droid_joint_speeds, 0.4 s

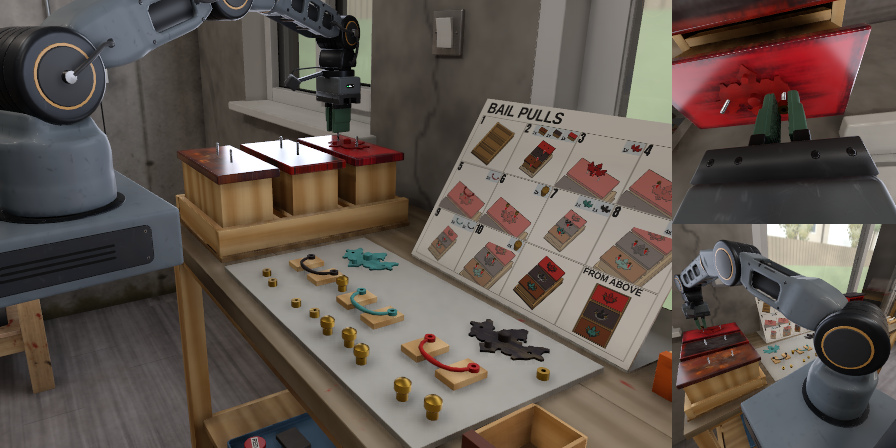R joints -18 62 46 0 72 23, 655 190 184, 0 0 -100, 9 100 0, 13. Torso joints 581. Base. Camera -81 -795 376, 56 76 -32, 80 -60 0

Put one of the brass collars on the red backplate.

[0.00, 0.02, 0.03, 0.00, -0.05, 0.00, 1.00, 0.000, 0.000, 0.000, 0.000]
